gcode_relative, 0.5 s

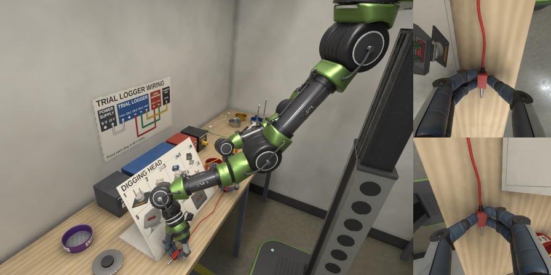R 420 134 18, 19 -6 -98, 98 -5 19, 10, tips 0 -14 144, 12 12 146, -12 12 146. L 441 540 18, 5 4 -100, -99 15 -4, 13, tips 0 16 146, 12 -15 147, -12 -14 147. Base. Camera 128 976 766, 39 -79 -47, -89 -46 4

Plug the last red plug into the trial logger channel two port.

T1 G91 G1 X0.0 Y0.0 Z0.0 A0.0 B0.0 C0.0 S0.0
T2 G91 G1 X0.0 Y0.0 Z0.0 A0.0 B0.0 C0.0 S0.0
T2 M100 (thumb) 0.0 -23.1 -10.7
T2 M100 (index) 0.0 13.8 -8.3
T2 M100 (middle) 0.0 18.6 -7.8
